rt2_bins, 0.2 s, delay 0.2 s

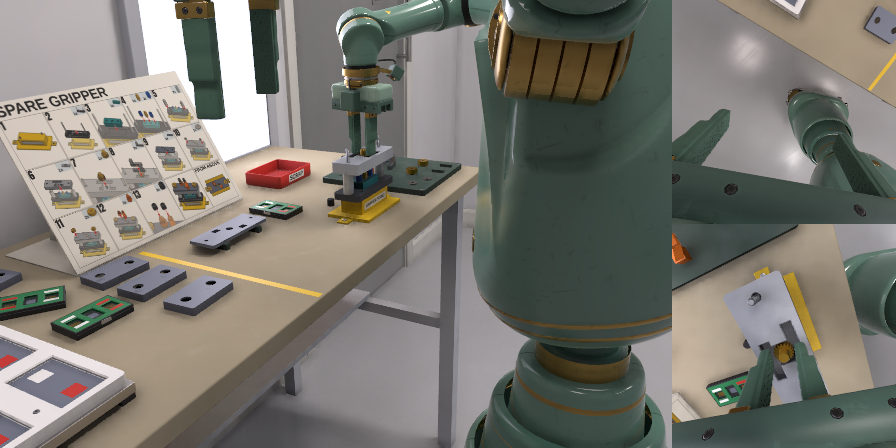R 384 -311 113, 0 0 -100, -90 43 0, 24. L 338 334 323, 0 0 -100, 0 -100 0, 110. Base. Camera 118 826 400, 26 -90 -35, -96 -26 -4

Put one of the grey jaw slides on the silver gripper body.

0 128 127 135 128 128 128 196 128 128 128 128 128 128 0 128 128 128
